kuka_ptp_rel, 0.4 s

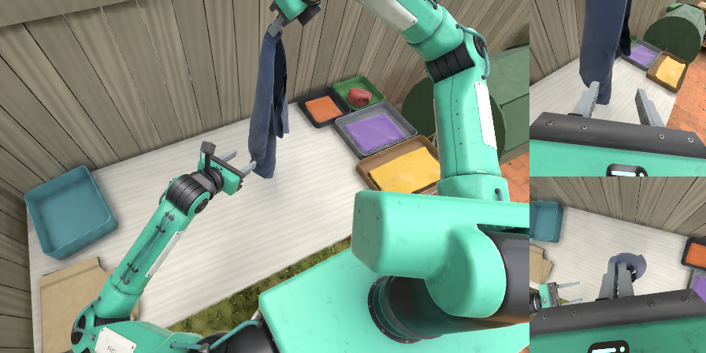R joints 107 33 -66 93 87 -95 36, 640 -119 701, 49 23 -84, 43 -90 0, 3. L joints 39 38 -40 131 57 -58 8, 516 32 434, 45 -79 -42, -87 -49 0, 55. Torso joints 810. Base. Camera 90 186 1067, 47 -25 -85, -44 -90 2

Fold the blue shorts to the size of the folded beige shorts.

R: PTP_REL {A1 0.81, A2 -0.88, A3 -1.16, A4 0.63, A5 -2.39, A6 -1.29, A7 7.00}
R: GRIP(1.6)
L: PTP_REL {A1 1.69, A2 -6.05, A3 -2.68, A4 1.28, A5 -9.94, A6 -5.92, A7 7.83}
